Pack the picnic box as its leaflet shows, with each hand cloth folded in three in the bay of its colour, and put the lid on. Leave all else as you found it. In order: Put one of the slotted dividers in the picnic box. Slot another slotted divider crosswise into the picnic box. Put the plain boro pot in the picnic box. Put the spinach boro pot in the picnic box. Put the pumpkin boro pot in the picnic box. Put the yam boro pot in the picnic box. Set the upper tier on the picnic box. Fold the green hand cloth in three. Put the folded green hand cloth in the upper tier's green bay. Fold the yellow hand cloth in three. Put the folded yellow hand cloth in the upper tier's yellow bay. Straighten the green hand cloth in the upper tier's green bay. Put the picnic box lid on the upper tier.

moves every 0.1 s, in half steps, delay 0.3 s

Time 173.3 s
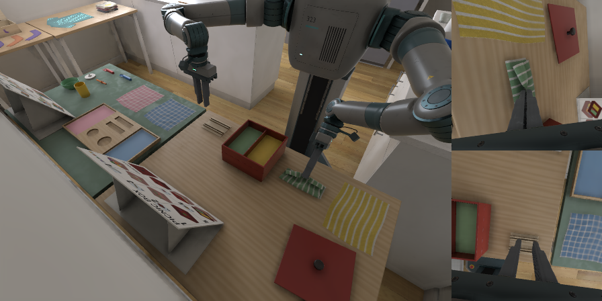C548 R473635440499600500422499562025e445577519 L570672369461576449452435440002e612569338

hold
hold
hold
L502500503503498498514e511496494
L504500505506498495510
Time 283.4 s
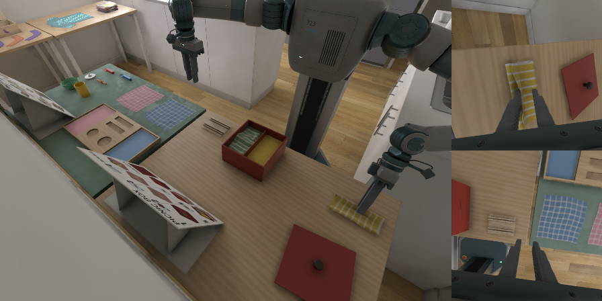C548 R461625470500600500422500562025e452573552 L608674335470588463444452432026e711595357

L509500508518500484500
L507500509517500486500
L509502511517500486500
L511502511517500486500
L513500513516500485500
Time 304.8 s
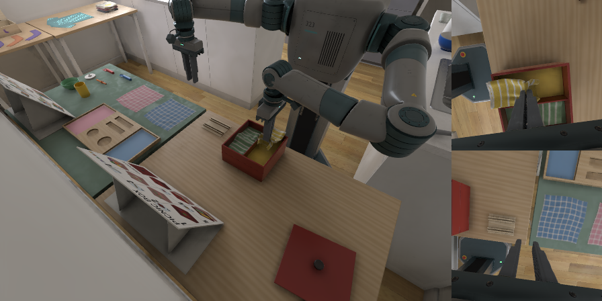C548 R461625470500600500422500562025e452574552 L535650400500600500438500421003e599588344

L483508472
L483506472
L483504472
L483504472
L485504474
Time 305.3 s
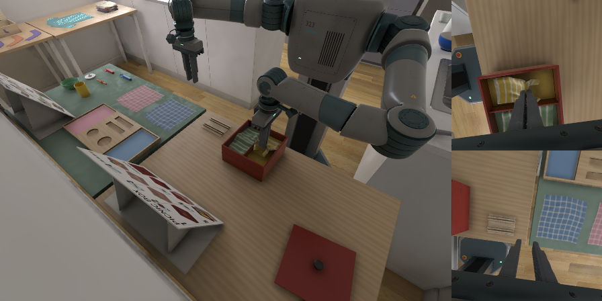C548 R461625470500600500422500562025e452574552 L531652394500600500438500421003e600589344

L487504480
L492504486
L495502491
hold
L500500497
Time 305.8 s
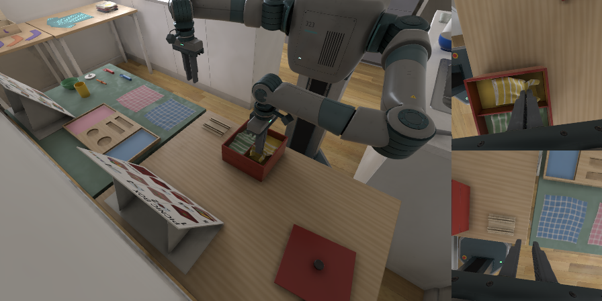C548 R461625470500600500422500562025e452574552 L527654388500600500438500421003e600589344

hold
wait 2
L502500503
L502502503
L504508505
L505510503
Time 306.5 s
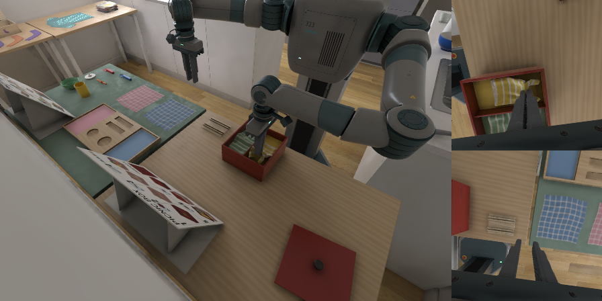C548 R461625470500600500422500562025e452574552 L526654387500600500438500421003e600589344

L507514505
L507514505
L508516507
L509514508
L509514508
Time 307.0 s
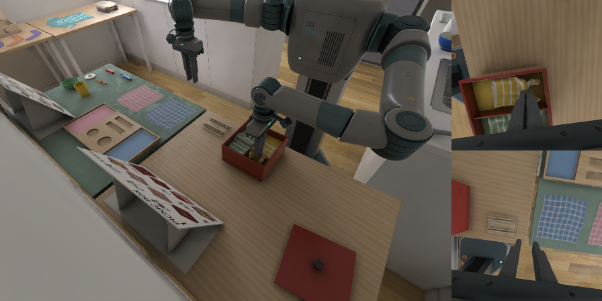C548 R461625470500600500422500562025e452574552 L526657388500600500438500421003e600591344

L509514508
L508514507
L508514507
L507510505
L505506503
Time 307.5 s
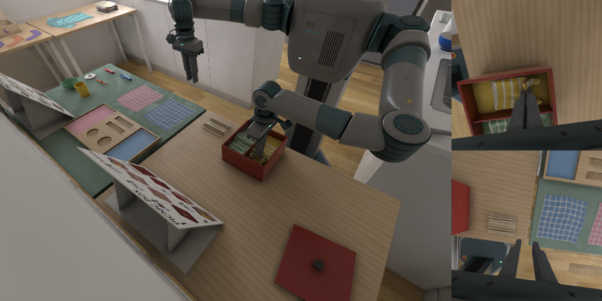C548 R461625470500600500422500562025e452574552 L528660390500600500438500421003e600593344

hold
L503500500
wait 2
L503498500500500500514
L504498502500500500504
L506496501500500500494
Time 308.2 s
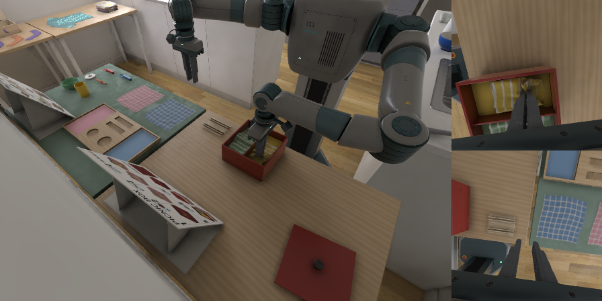C548 R461625470500600500422500562025e452574552 L528662391500600500438500421003e600595345

L507496502500500500505
L507496502500500500506
hold
L504496502500500500515
L505496503
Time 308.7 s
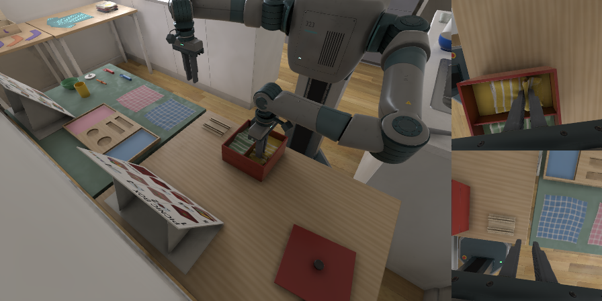C548 R461625470500600500422500562025e452574552 L529662391500600500438500421010e601595345

L505498503500500500509
L507498505
L507500505500500500504
hold
hold
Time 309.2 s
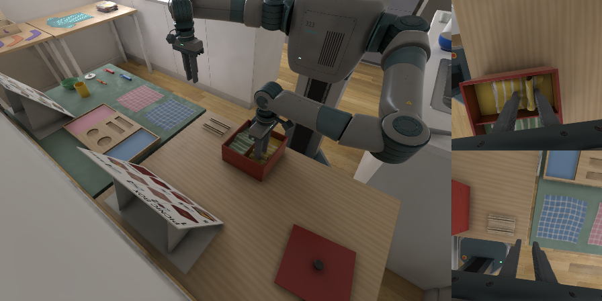C548 R461625470500600500422500562025e452574552 L529662391500600500438500421036e601594344

L504498502
hold
hold
hold
hold
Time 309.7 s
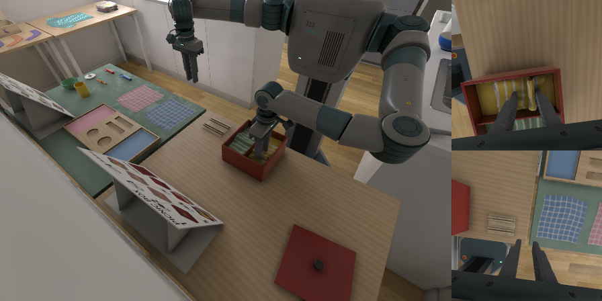C548 R461625470500600500422500562025e452574552 L530662392500600500438500421040e601595344

L503500500
L503502500
L503504500
L503506500
L503506500
hold
L503502500
hold
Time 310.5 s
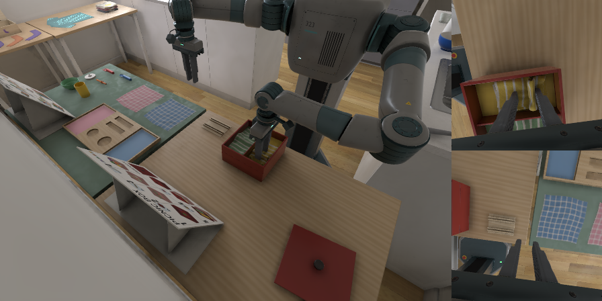C548 R461625470500600500422500562025e452574552 L530663392500600500438500421040e601595345

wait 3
L503502500500500500504
hold
L504502502500500500508
L504504502
L504504502500500500511
L504502502
L505502503500500500504
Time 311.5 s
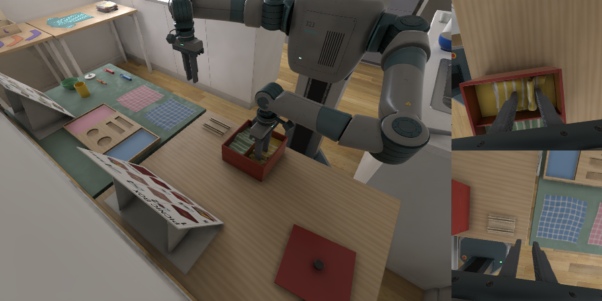C548 R461625470500600500422500562025e452574552 L530663392500600500438500421048e601595345

hold
L505502503502500499504
hold
L505502503502500499504
hold
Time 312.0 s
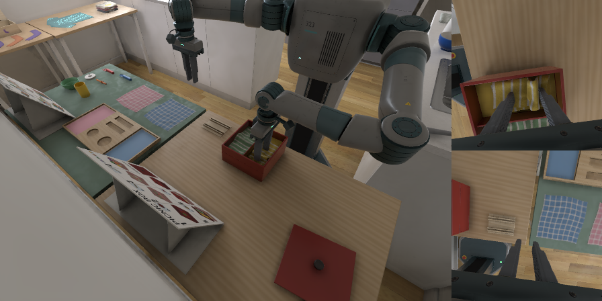C548 R461625470500600500422500562025e452574552 L531663393500600499438499421060e601595345

L505502503500500500504
L505504503
L505504503500500500504
hold
L505502503502500499504
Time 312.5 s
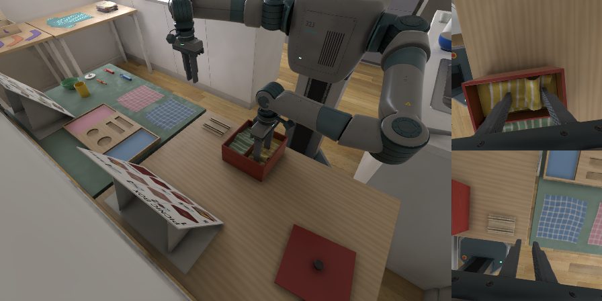C548 R461625470500600500422500562025e452574552 L531663393500600500438500421069e601595345

L505504503
L505504503501500502504
hold
L505502503502500499504
L507504505
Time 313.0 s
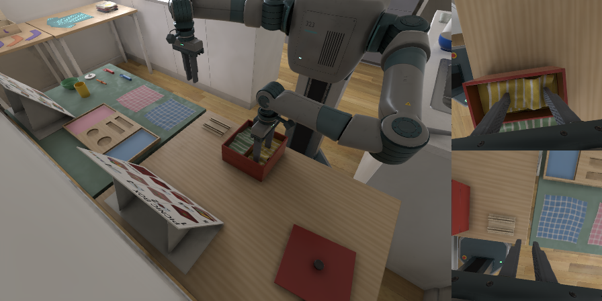C548 R461625470500600500422500562025e452574552 L531663393500600500438500421081e601596345

L507504505502500499504
L507504505500500500500
hold
L505502503
hold
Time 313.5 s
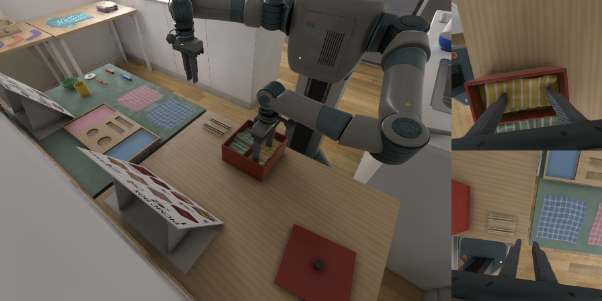C548 R461625470500600500422500562025e452574552 L532663394500600500438500421089e601596345

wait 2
L503498500
L503494500
L503486500
L504474502
L503464500
L504458499500500500503
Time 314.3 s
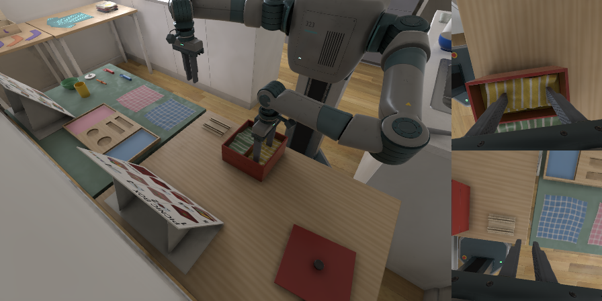C548 R461625470500600500422500562025e452574552 L532663394500600500438500421089e601596344

L507458489
L511458479500498500494
L517460456
L522462437500496500494
L527470423
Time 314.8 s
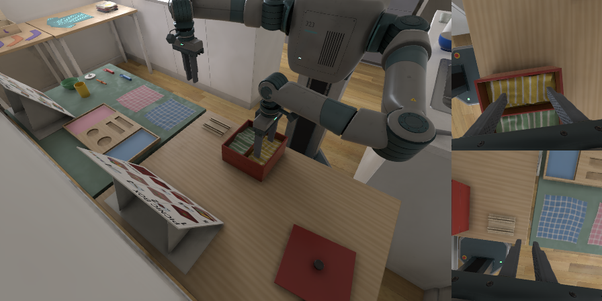C548 R461625470500600500422500562025e452574552 L532655393500600500439500421089e601591344

L528474419500496500494
L531478420
L532478421500496500495
L532482421
L530486418500496500500
